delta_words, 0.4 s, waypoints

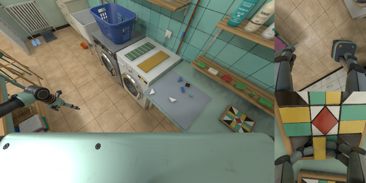R 711 778 -14, -3 100 2, -83 -4 55, 25, tips 0 -23 129, 12 20 131, -12 19 131. L -511 643 228, 0 100 0, 100 0 0, 126, tips 0 75 145, 12 -74 147, -12 -74 147. Base. Camera 801, 0 87 50, 100 0 0

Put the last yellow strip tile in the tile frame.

R up 1 cw 1 open 2t500498500i500501500m500502500 L right 0 B500500500
